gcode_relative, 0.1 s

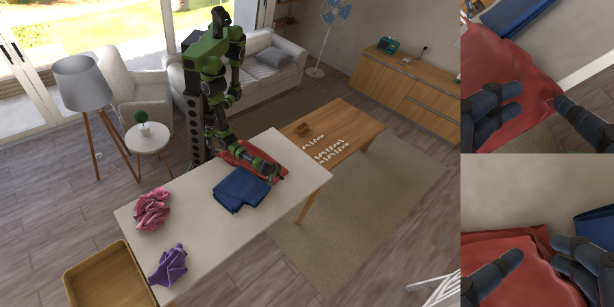R 550 -402 845, 13 19 -97, -55 -80 -23, 26, tips 0 -22 145, 12 22 147, -12 21 147. L 99 -246 823, 67 -55 -50, -74 -45 -50, 30, tips 0 24 146, 12 -23 147, -12 -23 146. Base. Camera 484 -1410 2140, -16 65 -75, 96 29 5

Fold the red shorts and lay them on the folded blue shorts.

T1 G91 G1 X-0.7 Y-1.2 Z5.9 A0.0 B0.0 C0.0 S26.1
T2 G91 G1 X0.3 Y2.2 Z5.4 A0.0 B0.0 C0.0 S30.2
